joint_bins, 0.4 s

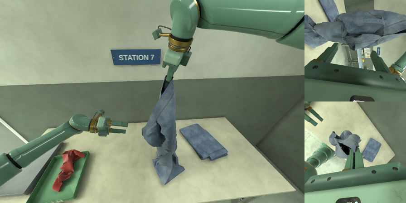R joints 127 28 -102 91 -105 101 -29, 484 -118 1583, 34 5 -94, 81 -52 26, 3. L joints 49 45 -61 87 -63 63 -30, 466 98 1325, 2 -96 -29, -36 -28 89, 92. Torso joints 680. Base. Head -6 34. Camera 100 -9 1736, 82 -8 -57, -10 -99 0

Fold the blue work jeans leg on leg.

128 128 128 128 128 128 128 11 126 117 132 114 125 143 71 213 128 128 128 128 128 128
